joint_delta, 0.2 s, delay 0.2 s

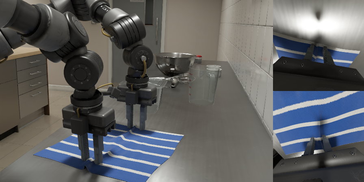R joints 118 -16 -118 79 -52 30 -66, 502 113 14, 3 11 -99, 98 -22 0, 26. L joints -56 146 43 96 -61 25 44, 553 349 13, 0 1 -100, 98 -21 0, 30. Torso joints 641. Camera 734 -473 324, -21 95 -24, 97 22 3

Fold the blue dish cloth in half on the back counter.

R497504499504502496500482 L496501501500503499503480 T499
